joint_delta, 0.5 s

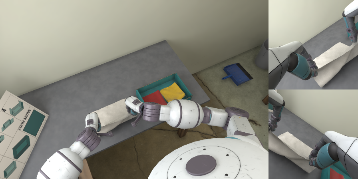R joints 49 39 -49 127 12 -81 58, 612 -86 862, 13 7 -99, 99 4 13, 0, tips 20 47 154, 30 64 155, 5 61 155. L joints 74 54 -75 124 25 -61 66, 633 119 862, 10 -10 -99, -97 23 -12, 0, tips 21 -46 154, 29 -62 155, 6 -60 153. Torso joints 483. Base. Camera 112 144 2007, 46 -24 -85, -51 -86 -4

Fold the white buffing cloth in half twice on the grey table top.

R567464522400655450444501t502514495i499490497m500497499 L574447485394693461406500t501486496i500509497m501501500 B500500500
